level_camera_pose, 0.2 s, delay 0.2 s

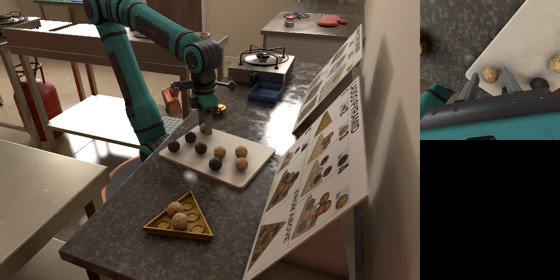R -24 493 869, 0 100 0, 35 0 -94, 51. Camera 528, -1 53 85, 100 2 0
R494623467500600500535500406051

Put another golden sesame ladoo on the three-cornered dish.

R494624467
